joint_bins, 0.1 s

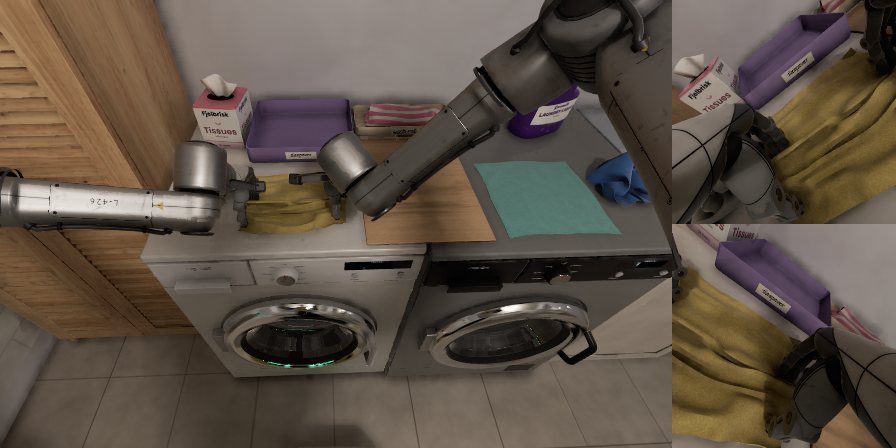R joints 103 28 -126 105 44 -50 127, 661 2 16, 0 0 -100, 100 0 0, 56, tips 13 15 134, 24 86 135, 6 87 135, -11 82 131. L joints 67 60 -89 118 32 -64 91, 644 198 16, 1 0 -100, -100 0 -1, 65, tips 12 -10 134, 25 -92 136, 6 -90 135, -11 -86 132. Torso joints 703. Base. Head 0 49. Camera 133 1 548, 66 0 -75, 0 -100 0

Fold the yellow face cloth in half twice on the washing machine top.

128 129 128 129 127 128 129 139 128 128 128 128 129 128 128 129 128 128 130 128 128 128 128 128 128 128 128 162 128 129 128 128 127 128 128 127 128 128 126 128 128 128 128 128 128 128
